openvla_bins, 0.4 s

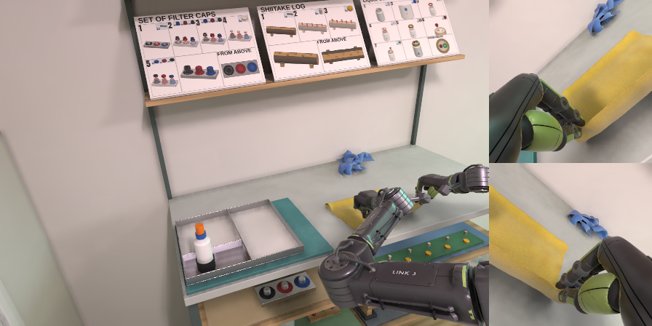R 617 130 1088, -3 74 67, -37 -63 68, 0, tips 15 42 125, 24 49 125, 6 49 127, -10 43 56, -22 42 51. L 411 174 1036, 4 73 68, 15 67 -73, 0, tips 14 -43 125, 24 -50 126, 6 -48 125, -10 -43 56, -22 -42 51. Base. Camera 699, -9 -91 -41

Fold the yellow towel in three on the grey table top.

120 84 118 138 126 130 0 128 128 128 128 128 128 128 128 128 128 128 128 128 128 128 121 84 118 139 126 128 0 128 128 128 128 128 128 128 128 128 128 128 128 128 128 128 128 128 128
